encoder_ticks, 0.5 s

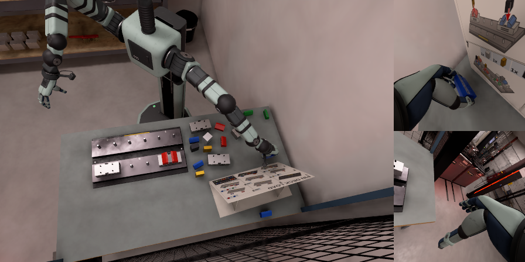R joints 152 19 32 108 38 -9 -9, 538 -158 1178, 0 0 -100, 100 0 0, 81, tips 13 -10 103, 18 89 104, 3 90 105, -11 90 102. L joints 122 70 -47 55 18 -28 53, 73 814 934, 1 0 -100, 75 -67 1, 50, tips 13 -10 105, 18 -72 105, 3 -72 105, -11 -66 102. Torso joints 821. Base. Camera 689 636 2129, -38 -17 -91, -56 82 8
3779,2268,2414,3282,2475,1942,1945,81,13,-10,103,18,89,104,3,90,105,-11,90,102,3441,2846,1510,2671,2257,1732,2656,50,13,-10,105,18,-72,105,3,-72,105,-11,-66,102,821,0,0,2048

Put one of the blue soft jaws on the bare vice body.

3779,2268,2415,3282,2476,1942,1946,81,13,-10,103,18,89,104,3,90,105,-11,90,102,3647,2596,1355,3051,2222,1888,2664,36,14,-30,101,17,-58,104,3,-64,104,-11,-66,102,822,0,0,2048
